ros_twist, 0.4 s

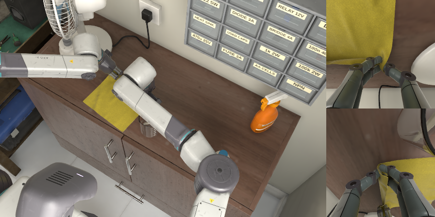R 635 180 833, 18 10 -98, -97 21 -15, 0, tips 0 -7 146, 12 5 147, -12 4 148. L 666 333 836, 34 -11 -94, 22 98 -3, 0, tips 0 8 146, 12 -5 148, -12 -5 147. Camera 118 -215 1950, 41 25 -88, 53 -85 1

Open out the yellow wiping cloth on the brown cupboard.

right_twist: {linear: {x: 0.066, y: -0.012, z: -0.019}, angular: {x: -0.01, y: -0.03, z: 0.00}}
right_gripper: {position: 0.000}
right_thumb: {thumb_x: 0.000, thumb_y: 0.000, thumb_z: 0.000}
right_index: {index_x: 0.000, index_y: 0.000, index_z: 0.000}
right_middle: {middle_x: 0.000, middle_y: 0.000, middle_z: 0.000}
left_twist: {linear: {x: 0.065, y: -0.014, z: -0.018}, angular: {x: -0.02, y: -0.08, z: 0.00}}
left_gripper: {position: 0.000}
left_thumb: {thumb_x: 0.000, thumb_y: 0.000, thumb_z: 0.000}
left_index: {index_x: 0.000, index_y: 0.000, index_z: 0.000}
left_middle: {middle_x: 0.000, middle_y: 0.000, middle_z: 0.000}
